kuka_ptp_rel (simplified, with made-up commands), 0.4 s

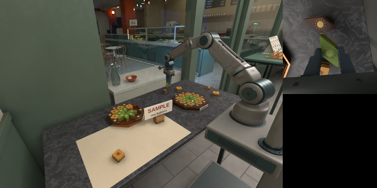R joints 11 50 8 71 -7 60 -75, 692 -74 949, 1 0 -100, 96 -29 1, 30. Torso joints 546. Base. Camera -89 812 1415, 72 -53 -44, -61 -79 -6

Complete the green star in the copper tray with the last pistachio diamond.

PTP_REL {A1 -7.89, A2 -2.58, A3 0.92, A4 4.07, A5 -0.66, A6 -1.21, A7 6.78}
GRIP(25.9)
